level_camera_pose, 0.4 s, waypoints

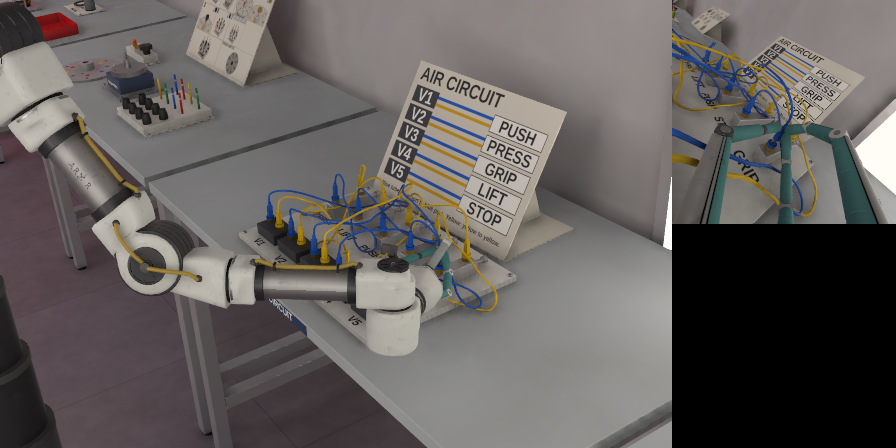R 126 823 1382, 34 13 93, 94 -2 -34, 4, tips 0 -11 198, 4 6 197, -4 7 197. Base. Camera 902, -3 48 88, 100 7 0
R532706596534513593594498466004t500500500i500500500m500500500 B500500500

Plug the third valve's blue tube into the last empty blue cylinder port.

R531708595534513593594498466024t500525490i477483487m523482487
